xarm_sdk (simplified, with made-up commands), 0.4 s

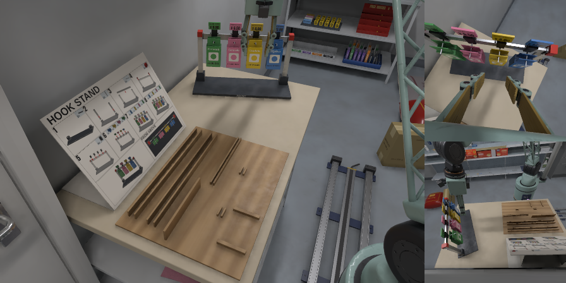R 594 -644 1067, 10 -25 -96, -94 -35 -1, 67. Base. Camera 293 426 1529, 31 -70 -64, -91 -42 1
arm.set_servo_cartesian([594.5, -643.6, 1066.5, -179.7, -15.6, -69.4])
arm.set_gripper_position(321)
base.move(0.0, 0.0, 0.0)

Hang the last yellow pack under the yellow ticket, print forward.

arm.set_servo_cartesian([577.1, -597.3, 1064.2, -179.9, -15.0, -69.3])
arm.set_gripper_position(442)
